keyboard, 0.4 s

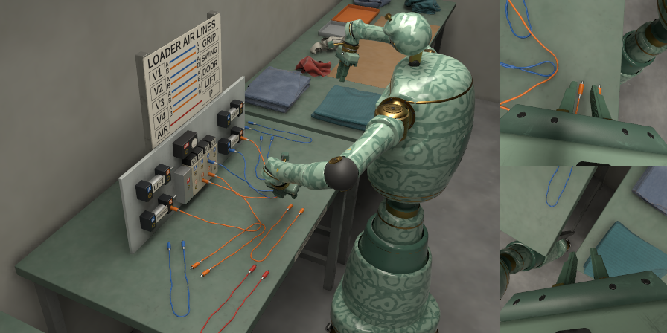R 396 1009 2135, -20 98 -7, -32 0 95, 26. L 149 1161 1515, 29 82 50, 86 0 -50, 26. Base. Camera 1234, 1 57 82, 100 -1 0

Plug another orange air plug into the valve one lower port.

L> d2 f26 s1
